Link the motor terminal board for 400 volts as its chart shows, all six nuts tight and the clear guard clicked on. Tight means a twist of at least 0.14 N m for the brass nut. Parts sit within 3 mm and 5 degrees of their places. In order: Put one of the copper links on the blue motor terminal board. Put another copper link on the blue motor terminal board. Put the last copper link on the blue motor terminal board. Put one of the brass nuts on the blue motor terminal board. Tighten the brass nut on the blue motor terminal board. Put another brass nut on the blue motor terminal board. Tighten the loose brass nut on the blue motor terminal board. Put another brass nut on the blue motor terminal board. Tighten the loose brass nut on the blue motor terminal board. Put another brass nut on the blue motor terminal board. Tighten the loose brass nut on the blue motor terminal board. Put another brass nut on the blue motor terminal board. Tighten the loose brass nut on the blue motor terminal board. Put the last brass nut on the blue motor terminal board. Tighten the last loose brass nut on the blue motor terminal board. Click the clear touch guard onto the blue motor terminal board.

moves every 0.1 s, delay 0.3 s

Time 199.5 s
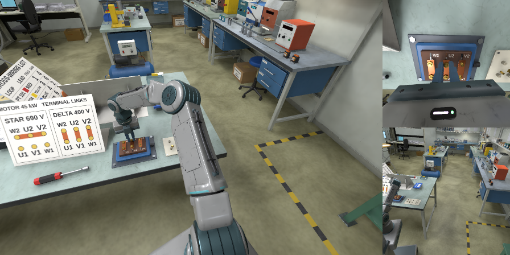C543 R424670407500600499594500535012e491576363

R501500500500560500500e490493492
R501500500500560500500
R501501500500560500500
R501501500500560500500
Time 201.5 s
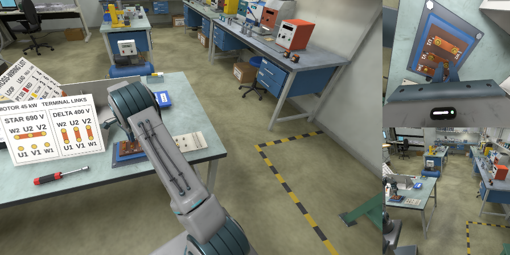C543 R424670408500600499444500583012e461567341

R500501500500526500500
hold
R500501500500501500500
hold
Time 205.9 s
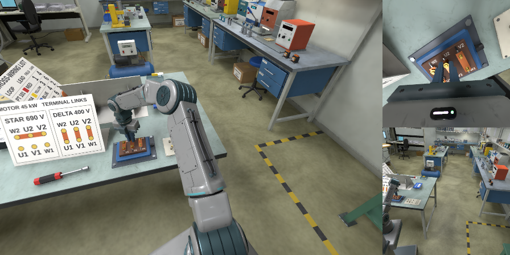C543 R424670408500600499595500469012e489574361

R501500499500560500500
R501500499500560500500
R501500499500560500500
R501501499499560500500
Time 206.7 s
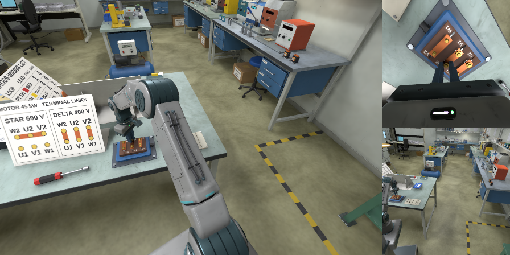C543 R424670408500600499449499414012e477568352

R501501499499560500500
R501501499499560500500
R501501499499560500500
R501501499500560500500
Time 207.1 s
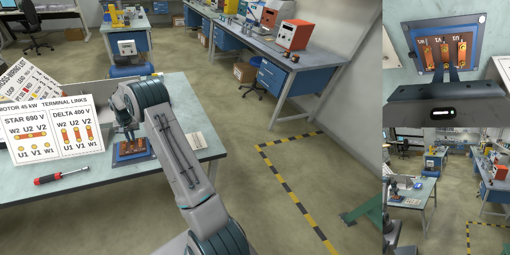C543 R424671408500600500401500486012e471567348

R501501499500560500500
R501501499500560500500
R501501499499559500500
R501501500499553500500
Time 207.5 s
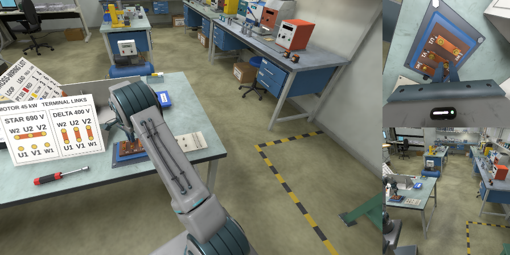C543 R424671408500600500427500568012e465567344

R501501500500544500500
R500501500500526500500
hold
hold
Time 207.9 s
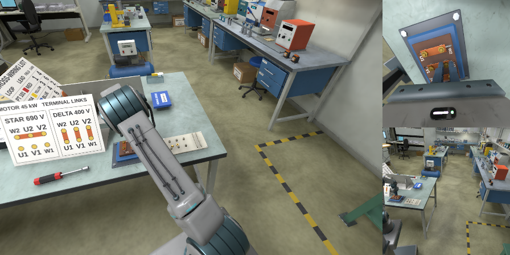C543 R424671408500600499500501600012e459568340

hold
R500501500500500499514
R501501500500500499509
R501501500500499500500
R500499500
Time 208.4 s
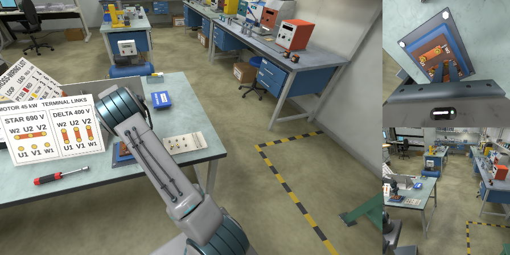C543 R424671408500600499516501599012e457569339

R500499500500486500500
R500500500500463500500
R500500500500446500500
R500499500500441500500
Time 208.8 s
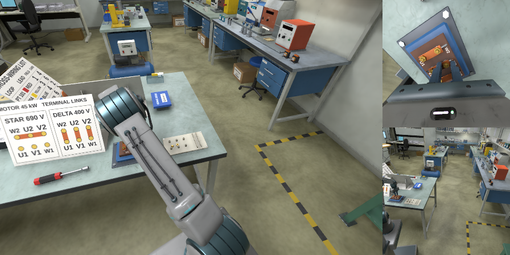C543 R424671408500600499513501599021e457568339

R499500500500440500500
R500500500500440500500
R500500500500440500500
R500499500500440500500
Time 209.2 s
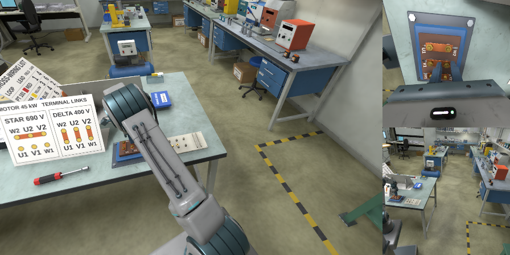C543 R424671408500600499449501586021e462567342

R500499500500440500500
R500500500500440500500
R500500500500440500500e517502512
R500500500500440500500
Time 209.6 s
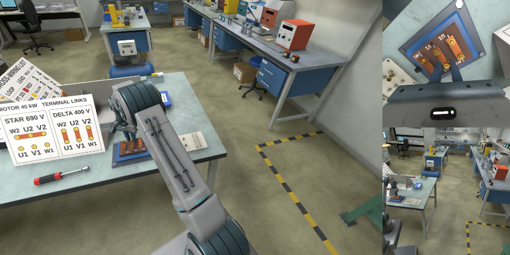C543 R424671408500600499401501514021e468567346

R501500500500440500500
R500500499500440500500
R500500500500440500500
R500500500500440500500
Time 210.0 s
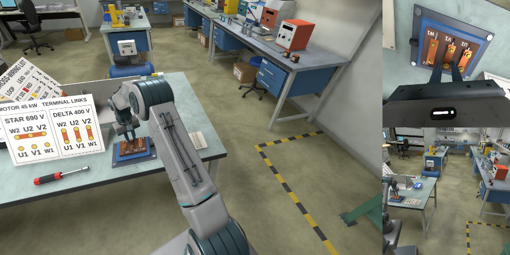C543 R424671408500600499427500431021e475567351

R500500500500440500500
R500500500501440500500
R500500500501440500500
R500500500500440499500e515510512
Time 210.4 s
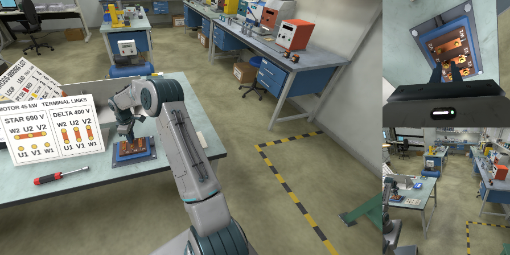C543 R424671408500600499508499400021e480569355

R500500500500440499500
R501501500500440500500
R500500499500444500500
R500500500500451500500
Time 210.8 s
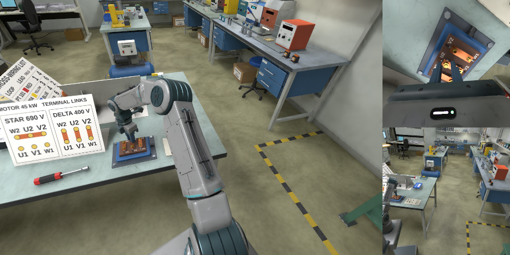C543 R424670408500600499583499444021e486573360

R499500500500465500487
R501500500500483500500
hold
hold
